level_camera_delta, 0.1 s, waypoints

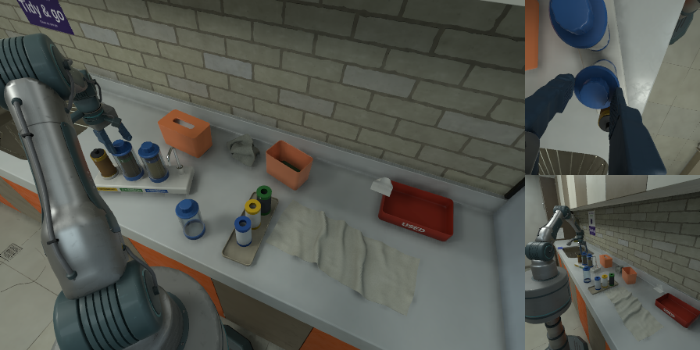R -519 690 706, 0 100 -1, -49 0 -87, 56. Base. Camera 901, 1 76 65, 100 -1 0

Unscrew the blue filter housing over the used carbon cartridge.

R489500512501574500500 B500500500
